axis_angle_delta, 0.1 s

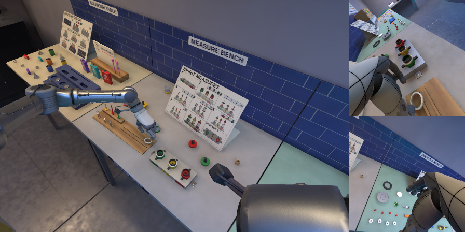R 600 -205 500, 0 0 -100, 100 0 0, 104, tips 9 -10 133, 25 112 135, 7 113 135, -11 113 131. L 599 429 64, 0 0 -100, -36 93 0, 33, tips 14 -17 124, 16 -85 126, 7 -47 80, -11 -43 71. Base. Camera 385 -214 892, 35 60 -72, 87 -50 1

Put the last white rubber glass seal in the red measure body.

right position: 0.0 0.0 0.0; thumb: 0.0 0.0 0.0
left position: 0.0 0.0 0.0; rotation: -0.09 0.11 -0.99 0.5; gripper: 3.3; thumb: 0.0 0.0 0.0; index: 0.0 0.0 0.0; middle: 0.0 0.0 0.0; ring: 0.0 0.0 0.0
base: 0.0 0.0 0.0
